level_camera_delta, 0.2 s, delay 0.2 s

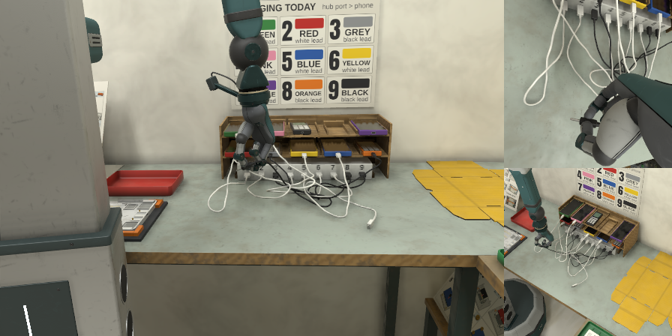R -20 251 824, -35 84 -41, 61 54 58, 0, tips 16 36 106, 19 56 108, 6 45 62. Base. Camera 1178, -1 29 96, 100 3 0

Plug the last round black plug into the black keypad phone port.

R506492511507528486501t501509495i502491494m500500500 B500500500
